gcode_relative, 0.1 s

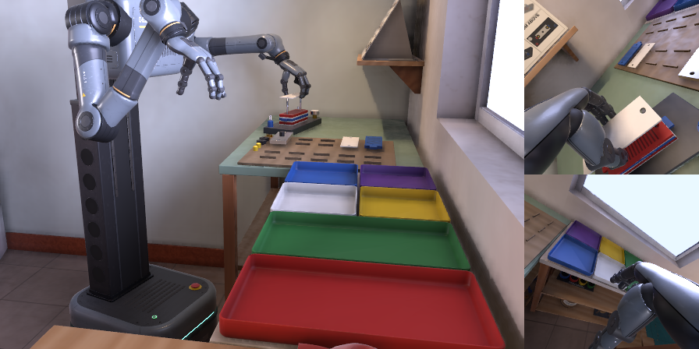R 453 -247 1042, 0 0 -100, 100 0 0, 96, tips 17 -13 122, 29 106 123, 6 107 125, -18 107 121. L 341 554 939, 2 4 -100, -100 2 -2, 51, tips 17 -11 123, 26 -79 125, 6 -79 125, -14 -43 56. Base. Camera 1195 -1297 1198, -46 85 -28, 88 48 0

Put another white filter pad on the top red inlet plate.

T2 G91 G1 X-0.4 Y0.0 Z-2.3 A0.0 B0.0 C0.0 S36.6
